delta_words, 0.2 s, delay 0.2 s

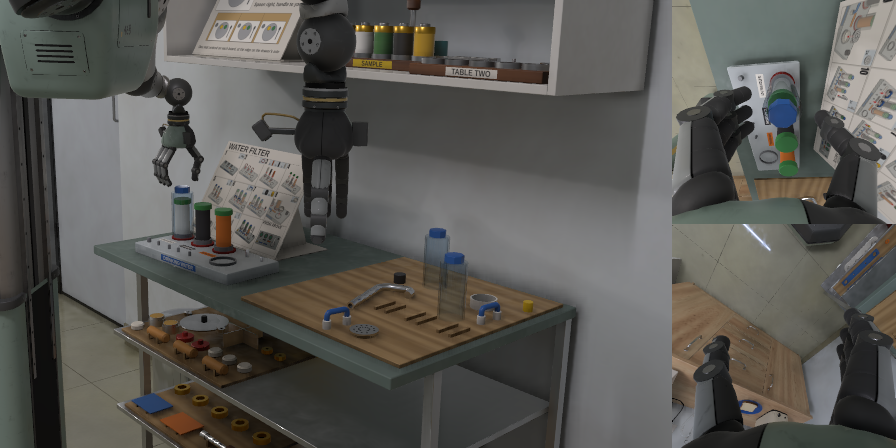R -12 251 1073, 0 100 0, 5 0 100, 126, tips 0 -75 145, 23 74 147, 0 74 147, -23 74 147. L -421 413 2221, 0 100 4, 79 -2 61, 73, tips 0 46 145, 23 -44 146, 0 -45 147, -23 -44 146. Base. Camera 614, 1 23 97, 100 -2 0

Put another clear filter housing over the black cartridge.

R right 0i500500500m500500500r500500500 L left 8 up 6 near 1 tipaway 11 ccw 1 tipleft 1 open 1t500500500i500500500m500500500r500500500 B500500500
